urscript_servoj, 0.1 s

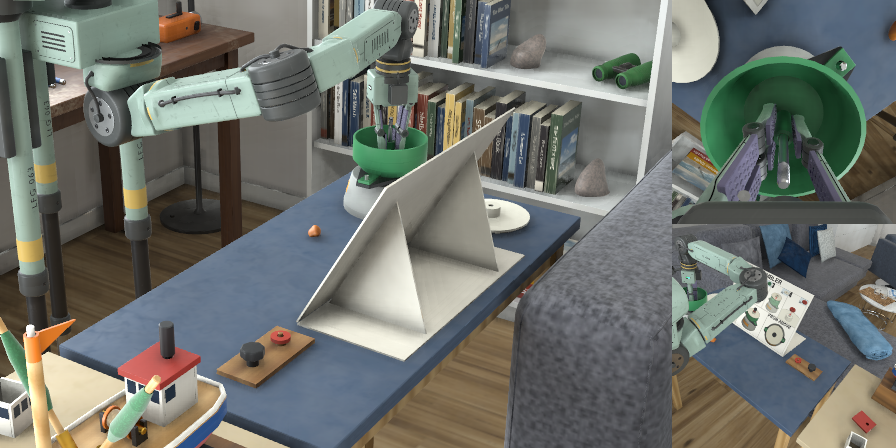R joints 8 107 -83 104 -72 92 -39, 560 346 118, 0 0 -100, -70 -71 0, 16. Torso joints 569. Base. Camera 1509 -1378 862, -48 77 -42, 85 53 1
servoj([0.1452, 1.8683, -1.4467, 1.8105, -1.2492, 1.6129, -0.6739])
rq_move(221)
set_torso([0.569])
set_base([0.000, 0.000, 0.0000])

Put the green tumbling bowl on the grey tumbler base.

servoj([0.1429, 1.8717, -1.4494, 1.8094, -1.2496, 1.6180, -0.6735])
rq_move(188)
set_base([0.000, 0.000, 0.0001])
